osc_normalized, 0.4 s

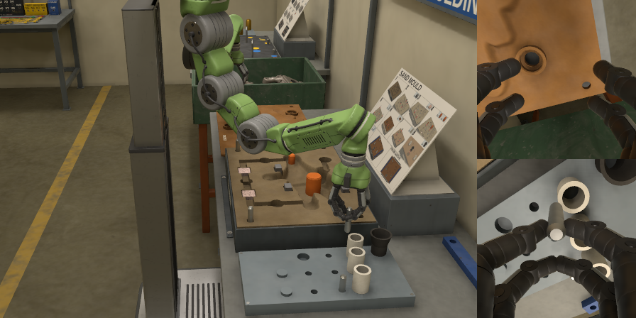R 431 -527 176, 0 0 -100, 88 -48 0, 9, tips 18 -12 145, 18 13 145, -18 4 142, -18 -5 142. L 202 559 196, 0 0 -100, -95 32 0, 63, tips 18 39 147, 18 -39 147, -18 -39 147, -18 39 146. Base. Camera 66 -1657 891, 6 90 -43, 100 -7 0

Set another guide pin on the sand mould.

[0.309, 0.453, 0.049, -0.006, 0.001, 0.373, 1.00, 0.000, 0.000, 0.000, 0.000, 0.000, 0.000, 0.000, 0.000, 0.000, 0.000, 0.000, 0.000, 0.001, 0.002, -0.002, 0.000, 0.000, 0.000, 0.01, 0.000, 0.000, 0.000, 0.000, 0.000, 0.000, 0.000, 0.000, 0.000, 0.000, 0.000, 0.000, 0.000, 0.000, 0.000]
